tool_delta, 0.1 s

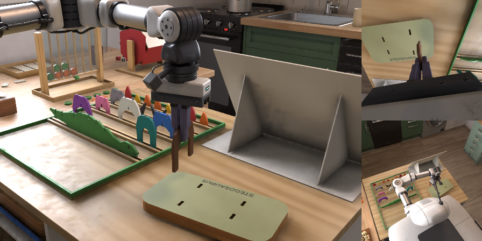R 1 341 776, 0 100 -1, -91 1 42, 5. Base. Camera 487, 0 37 93, 100 0 0

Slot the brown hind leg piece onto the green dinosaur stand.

R517475517500499511495 B500500500
